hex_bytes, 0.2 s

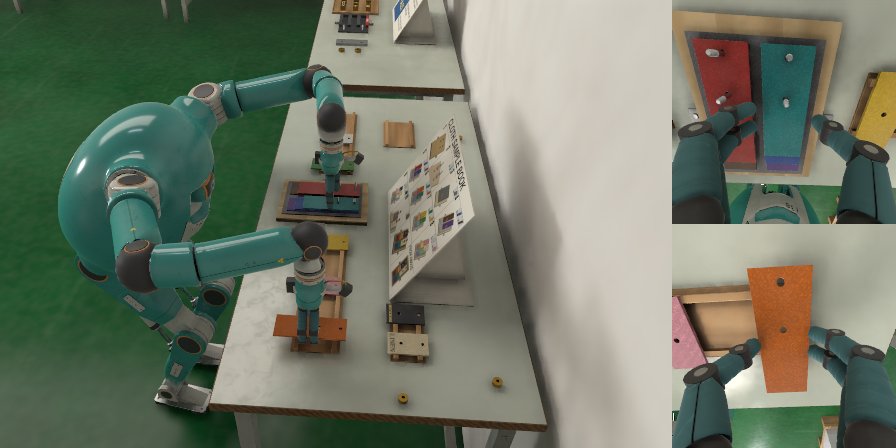R -43 911 765, 0 100 0, -7 0 -100, 51, tips 0 -34 145, 12 34 147, -12 34 147. L -4 906 1212, 0 100 0, -6 0 -100, 61, tips 0 40 145, 12 -39 147, -12 -38 147. Base. Camera 1813, 1 64 77, 100 -1 0

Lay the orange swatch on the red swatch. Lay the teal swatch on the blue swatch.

800800800800800800B5F8008008008008008008008008007F77E773B8008008008018008008008007EE8008007E1800800800800
